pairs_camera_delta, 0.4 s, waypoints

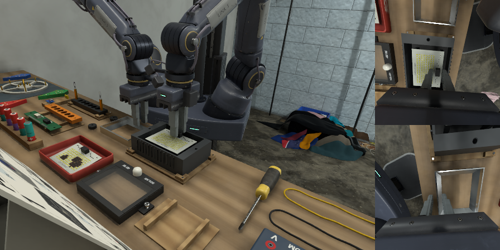R -149 -15 793, -4 90 43, -61 32 -72, 22. L -24 12 651, -4 90 43, 61 -32 72, 22. Base. Camera 1163, 5 -90 -43

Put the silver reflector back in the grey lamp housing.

R: position x=+0 y=+0 z=+0 rotation rx=-0.1 ry=+0.0 rz=+0.0 grip=-22 | L: position x=+10 y=-38 z=-26 rotation rx=-3.1 ry=-5.0 rz=+1.9 grip=+3 | base forward=+0 left=+0 turn_left=+0.0
